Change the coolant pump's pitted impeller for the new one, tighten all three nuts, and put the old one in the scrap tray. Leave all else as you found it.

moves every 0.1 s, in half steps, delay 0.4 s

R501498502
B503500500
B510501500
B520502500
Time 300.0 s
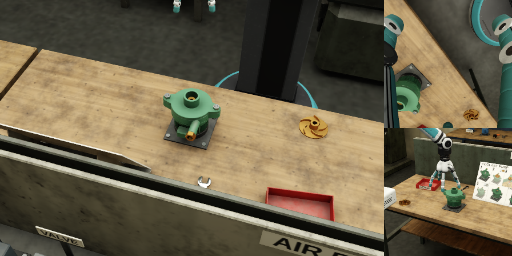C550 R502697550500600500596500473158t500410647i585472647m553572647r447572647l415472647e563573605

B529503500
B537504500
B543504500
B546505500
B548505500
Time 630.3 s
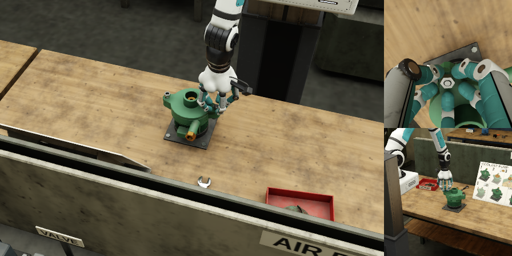C550 R520740475500600500400500496029t500478647i521493646m513518647r487518647l479493646e546589518

R499500503500394500500
R499500503502394499500
R501498502502394499500
R501498502500394500500
R501500502498394501500
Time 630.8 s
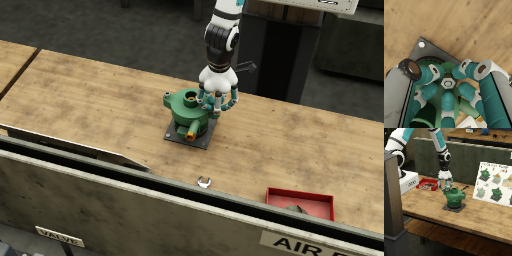C550 R520740475500600500449499414029t500478647i521493646m513518647r487518647l479493646e546589518

R500500500500394500500
R498500501500394500500
R498500501500394500500t500499500
R499500503500394500500
R501500502500394500500
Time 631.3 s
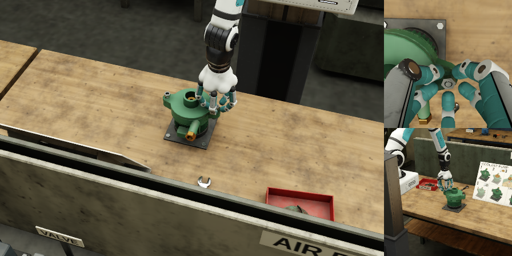C550 R520740475500600500544500410028t500479647i521493646m513518647r487518647l479493646e546589518

R501500502500394500500
R500500500500394500500i499498500
R499500503499394498500i499498500
R499500503499394498500
R499500503500420500500
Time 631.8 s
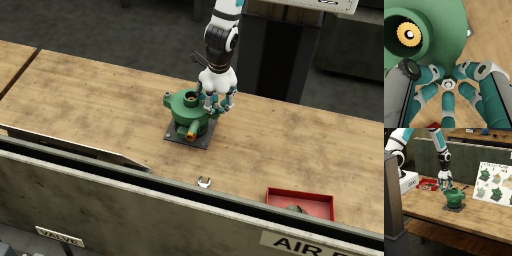C550 R520741475500600500599500489028t500478646i522495646m513518647r487518647l479493646e546589517

R501500502500464500500t500499501
hold
Ri501499501
Rt500501500
Ri497501500m498497500r502497500l503501500
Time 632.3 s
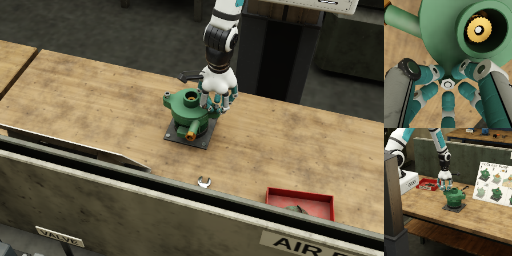C550 R520741475500600501569500572028t500478646i520493646m513518647r487518647l479493646e546589517

Ri496502500m497496500r503496500l504502500
Ri496502500m497496500r503496500l504502500
Ri496502500m497496500r503495500l505502500
Ri496502500m500499499r503495500l505501500
Ri495501500m500500499r503495500l505501500
R499500503500502500500t500502499i499500500m498498499r501498499l502500499
